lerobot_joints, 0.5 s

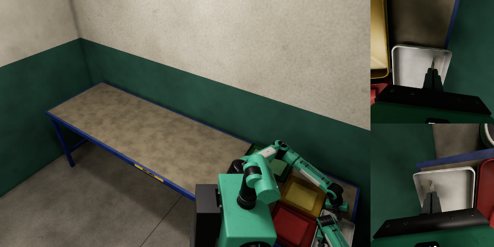R joints 84 14 -103 100 60 -91 34, 575 -18 84, 36 -24 -90, -75 50 -44, 2. L joints 76 41 -89 92 70 -58 -70, 701 174 85, 36 -24 -90, 74 -51 44, 3. Torso joints 641. Base. Camera -210 -654 1470, 0 78 -63, 100 0 0
{"right_j1.pos": 84.5, "right_j2.pos": 14.0, "right_j3.pos": -102.8, "right_j4.pos": 100.2, "right_j5.pos": 59.9, "right_j6.pos": -91.1, "right_j7.pos": 34.0, "right_grip.pos": 2, "left_j1.pos": 76.3, "left_j2.pos": 41.0, "left_j3.pos": -88.7, "left_j4.pos": 91.6, "left_j5.pos": 70.3, "left_j6.pos": -57.8, "left_j7.pos": -70.0, "left_grip.pos": 2, "t1.pos": 640.7, "forward.pos": 0.0, "left.pos": 0.0, "turn_left.pos": 0.0}

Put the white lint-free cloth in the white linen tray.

{"right_j1.pos": 82.6, "right_j2.pos": 12.3, "right_j3.pos": -103.5, "right_j4.pos": 100.6, "right_j5.pos": 58.9, "right_j6.pos": -91.6, "right_j7.pos": 36.5, "right_grip.pos": 0, "left_j1.pos": 74.7, "left_j2.pos": 43.2, "left_j3.pos": -89.4, "left_j4.pos": 94.1, "left_j5.pos": 68.8, "left_j6.pos": -57.3, "left_j7.pos": -69.2, "left_grip.pos": 0, "t1.pos": 640.7, "forward.pos": 0.1, "left.pos": -0.1, "turn_left.pos": 0.0}
